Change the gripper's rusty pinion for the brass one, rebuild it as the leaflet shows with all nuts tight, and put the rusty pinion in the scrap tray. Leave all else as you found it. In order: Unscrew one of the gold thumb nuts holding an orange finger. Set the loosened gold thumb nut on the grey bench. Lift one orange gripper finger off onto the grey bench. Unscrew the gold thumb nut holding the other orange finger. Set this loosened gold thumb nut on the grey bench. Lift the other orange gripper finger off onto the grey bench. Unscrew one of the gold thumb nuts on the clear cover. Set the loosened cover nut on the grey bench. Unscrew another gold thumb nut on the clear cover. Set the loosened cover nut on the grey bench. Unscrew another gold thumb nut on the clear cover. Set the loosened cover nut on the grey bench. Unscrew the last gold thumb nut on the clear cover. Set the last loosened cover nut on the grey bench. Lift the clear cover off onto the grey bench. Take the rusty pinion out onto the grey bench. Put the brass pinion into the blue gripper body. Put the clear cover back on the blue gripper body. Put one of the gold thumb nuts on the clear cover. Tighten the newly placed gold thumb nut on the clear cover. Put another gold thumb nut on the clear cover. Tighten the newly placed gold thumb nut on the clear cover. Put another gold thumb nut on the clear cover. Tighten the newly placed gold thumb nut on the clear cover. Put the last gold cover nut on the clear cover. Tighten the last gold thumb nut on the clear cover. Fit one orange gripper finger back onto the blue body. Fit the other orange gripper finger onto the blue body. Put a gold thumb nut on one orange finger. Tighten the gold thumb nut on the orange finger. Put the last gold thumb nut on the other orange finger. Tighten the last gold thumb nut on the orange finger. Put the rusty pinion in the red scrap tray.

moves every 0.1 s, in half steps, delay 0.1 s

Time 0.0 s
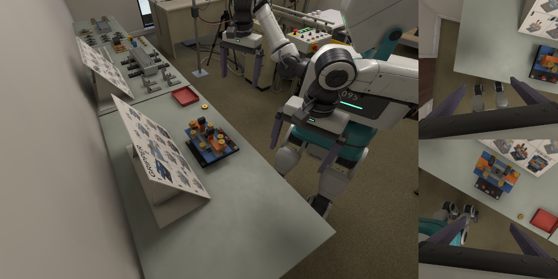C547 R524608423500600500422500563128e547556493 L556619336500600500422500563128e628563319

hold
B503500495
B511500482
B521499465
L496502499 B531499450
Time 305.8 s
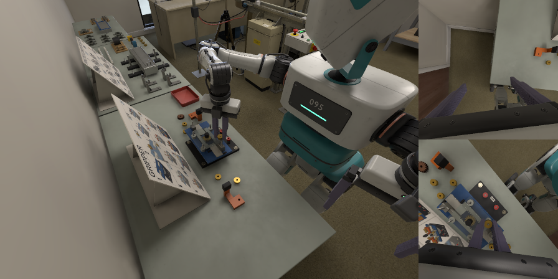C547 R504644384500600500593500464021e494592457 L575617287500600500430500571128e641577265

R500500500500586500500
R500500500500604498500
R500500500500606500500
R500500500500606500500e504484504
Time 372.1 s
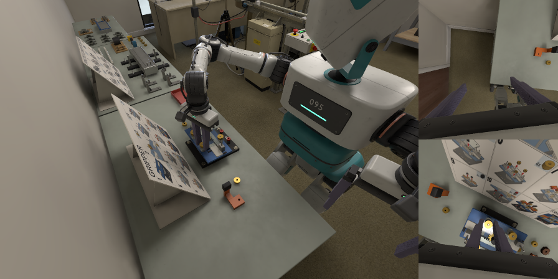C547 R486645374500600499412500548028e495586448 L575617287500600500430500571128e641577265

R500500500502384500500
R500502500500382500500e498508500
R500500500500382500500
R500498500500384500500
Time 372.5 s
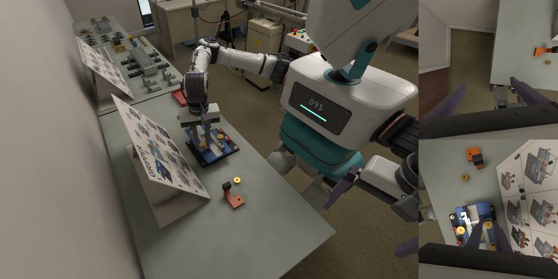C547 R486645374500600500407500462028e494588448 L575617287500600500430500571128e641577265

R500500500500384500500
R500502500500384500500e498508500
R500500500500382502500
R500500500500382500500
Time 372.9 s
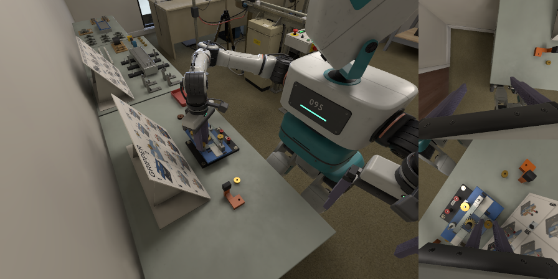C547 R486645374500600500470500405028e493590447 L575617287500600500430500571128e641577265

R500500500500384500500e498510500
R500500500500384500500
R500500500500382500500e500502502
R500502500500390500500
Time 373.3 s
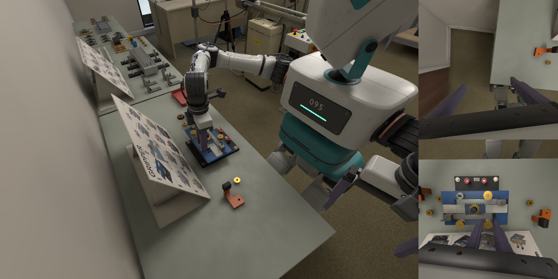C547 R486645374500600500555500417028e493592447 L575617287500600500430500571128e641577265

R500500500500432500500
R500500500
hold
hold
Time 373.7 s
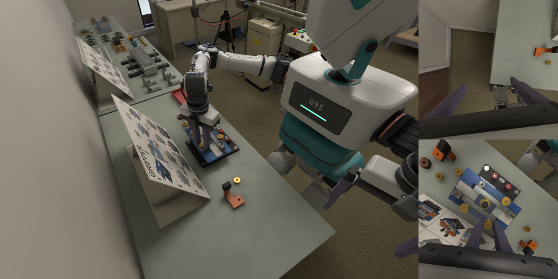C547 R486645374500600500584500446028e493593447 L575617287500600500430500571128e641577265

R500500500500500500472
hold
hold
hold
R500500500500508500500
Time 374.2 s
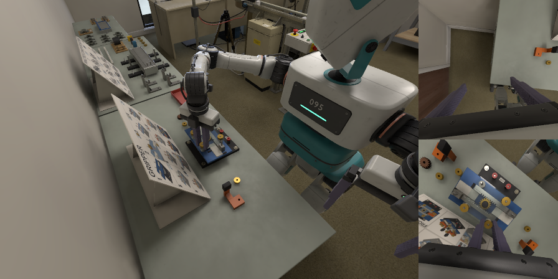C547 R486645374500600500584500446022e493593447 L575617287500600500430500571128e641577265

R500500500500546500500
R500500500500586500500
R500500500500604500500e502490504
R500500500500606500500
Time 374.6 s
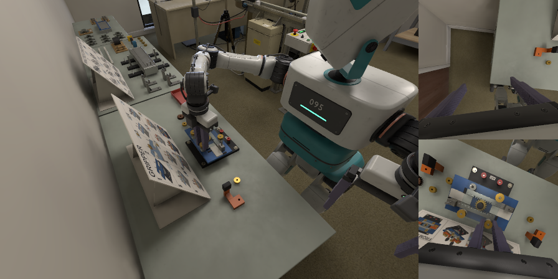C547 R486645374500600500553500415022e493592447 L575617287500600500430500571128e641577265

R500500500500608500500
R500500500500608500500e502492502
R500500500500608500500
R500500500500608500500
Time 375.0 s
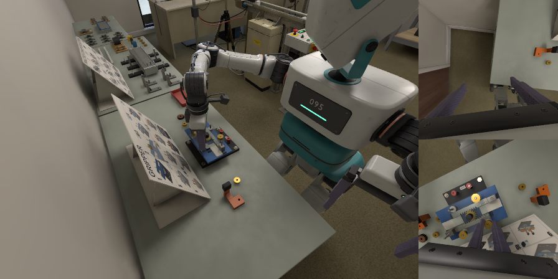C547 R486645374500600500475500403022e493590447 L575617287500600500430500571128e641577265

R500500500500608500500e504486504
R500500500500608500500
R500500500500608500500
R500500500500608500500
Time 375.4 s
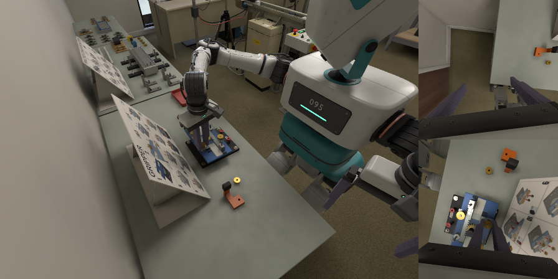C547 R486645374500600500412500452022e494588448 L575617287500600500430500571128e641577265

R500500500500608500500e504486502
R500500500500608500500
R500500500500608500500
R500500500500608500500e504486502
